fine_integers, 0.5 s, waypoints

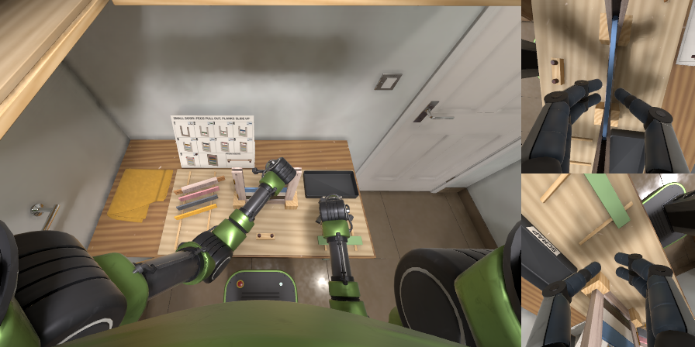R 379 -262 188, 0 0 -100, -86 51 0, 20, tips 0 -19 145, 12 18 147, -12 18 146. L 512 -27 205, -6 21 -98, 100 -1 -7, 18, tips 0 18 145, 12 -17 147, -12 -17 147. Base. Head 0 60. Camera 98 -1 1042, 49 0 -87, 0 -100 0
37945,-26204,18757,15553,-27276,-46,1962,0,-1891,14514,1152,1760,14675,-1152,1802,14635,51235,-2652,20537,-20945,-20680,-1501,1784,0,1801,14549,1151,-1682,14679,-1151,-1703,14650,0,0,0,1,10521

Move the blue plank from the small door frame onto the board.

37997,-26209,18735,15549,-27270,-40,1998,0,-1915,14522,1152,1792,14685,-1151,1834,14711,51461,-2495,17435,-20838,-20758,-1480,1209,0,1401,14549,1152,-1182,14679,-1152,-1303,14650,6,7,3,15,10520
